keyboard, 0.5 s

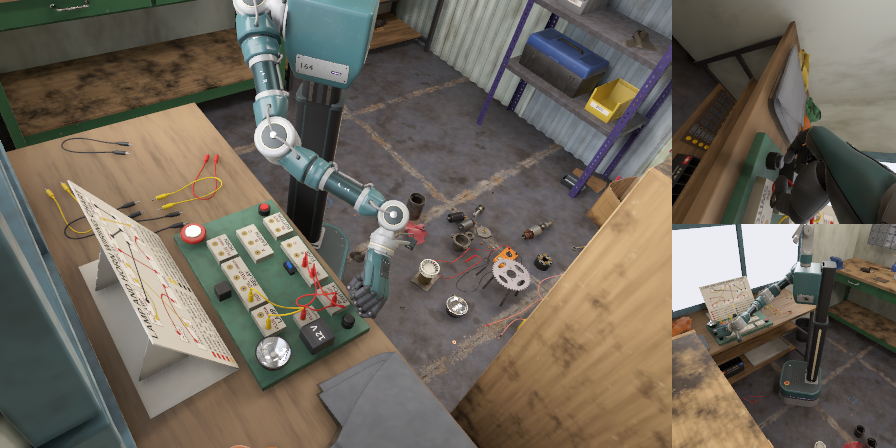R 168 953 613, -60 76 -23, 33 -2 -94, 9, tips 18 30 106, 18 64 107, 6 44 74, -10 40 66, -22 39 59. Base. Camera 1791, 10 74 67, 99 -14 0

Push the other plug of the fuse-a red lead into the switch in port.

> a6 f2 s6 i3 e11 l8
